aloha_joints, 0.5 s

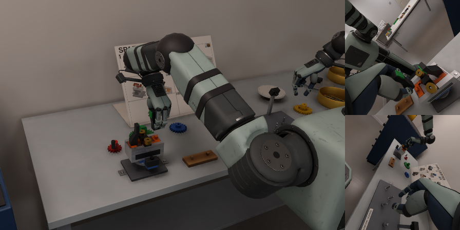R joints 160 64 28 111 45 -38 -100, 431 -282 1018, 0 -1 -100, 42 91 -1, 10, tips 12 23 104, 12 56 105, 5 37 62, -8 34 55. L joints 122 10 4 62 -48 -101 -130, 493 226 975, 0 -1 -100, 100 8 0, 13, tips 13 -24 104, 20 -49 106, 6 -50 105, -9 -36 47. Torso joints 693. Base. Camera -292 611 1520, 75 -42 -51, -46 -89 6
[2.126, 0.180, 0.070, 1.078, -0.831, -1.761, -2.261, 0.16, 0.013, -0.024, 0.104, 0.020, -0.049, 0.106, 0.006, -0.050, 0.105, -0.009, -0.036, 0.047, 2.795, 1.113, 0.480, 1.946, 0.789, -0.667, -1.743, 0.13, 0.012, 0.023, 0.104, 0.012, 0.056, 0.105, 0.005, 0.037, 0.062, -0.008, 0.034, 0.055, 0.693, 0.000, 0.000, 0.000]

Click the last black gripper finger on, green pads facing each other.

[2.119, 0.175, 0.068, 1.074, -0.841, -1.763, -2.260, 0.00, 0.015, -0.040, 0.099, 0.018, -0.040, 0.103, 0.005, -0.043, 0.102, -0.009, -0.036, 0.047, 2.795, 1.114, 0.480, 1.946, 0.789, -0.667, -1.743, 0.13, 0.012, 0.023, 0.104, 0.012, 0.055, 0.105, 0.005, 0.037, 0.062, -0.008, 0.034, 0.056, 0.692, 0.000, 0.000, 0.000]
